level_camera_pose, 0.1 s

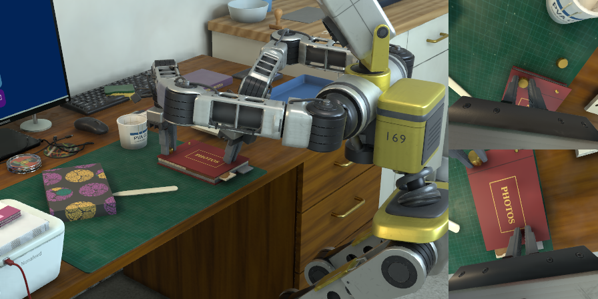R 6 802 1729, -27 94 22, 64 0 77, 9. L -155 800 1785, 0 100 0, 54 0 84, 21. Base. Camera 843, 0 41 91, 100 1 0
R502701682473594522564500577009 L461700696500600500554500584021 B500500500

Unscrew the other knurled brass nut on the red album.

R502701682474594522564500577010 L461700696500600500508500600000
